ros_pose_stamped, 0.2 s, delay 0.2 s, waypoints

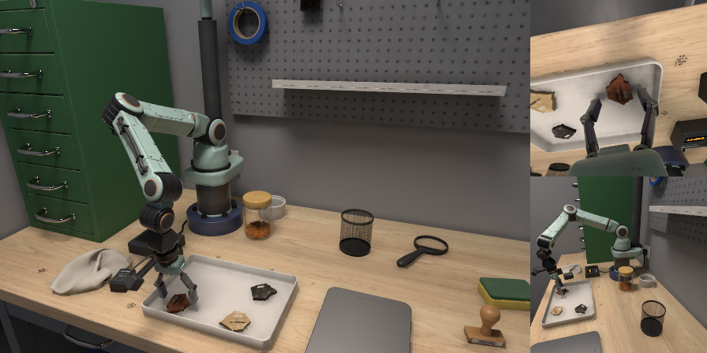R 114 -358 34, -2 17 -98, -99 -11 0, 59. Camera 518 -853 530, -36 86 -36, 93 37 -2
pose: {position: {x: 0.1138, y: -0.3579, z: 0.0336}, orientation: {x: -0.741, y: 0.666, z: 0.066, w: 0.057}}
gripper: {position: 0.0590}

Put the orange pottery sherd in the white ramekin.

pose: {position: {x: 0.1134, y: -0.3565, z: 0.0228}, orientation: {x: -0.743, y: 0.664, z: 0.063, w: 0.057}}
gripper: {position: 0.0581}
